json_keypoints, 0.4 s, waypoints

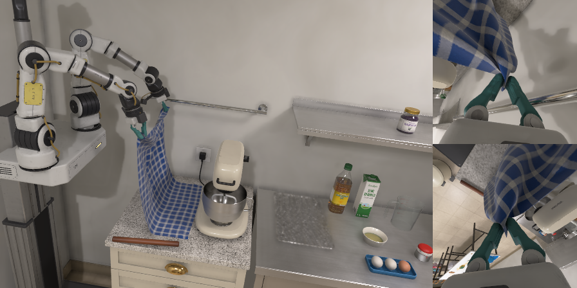R 375 21 451, 30 8 -95, 45 87 21, 2. L 377 367 450, 28 36 -89, -50 85 19, 2. Camera 766 -1158 1005, -7 90 -42, 99 12 10
{"right": {"points": [339.7, 11.5, 564.9, 370.2, 11.4, 448.3, 380.2, 30.7, 453.0]}, "left": {"points": [343.0, 323.3, 557.0, 371.1, 376.1, 452.4, 382.3, 357.2, 448.2]}}

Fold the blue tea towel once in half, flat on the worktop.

{"right": {"points": [310.1, 11.8, 503.3, 310.3, 12.7, 382.9, 320.2, 30.0, 384.7]}, "left": {"points": [311.7, 327.0, 495.7, 312.6, 376.2, 385.8, 321.3, 359.1, 380.0]}}
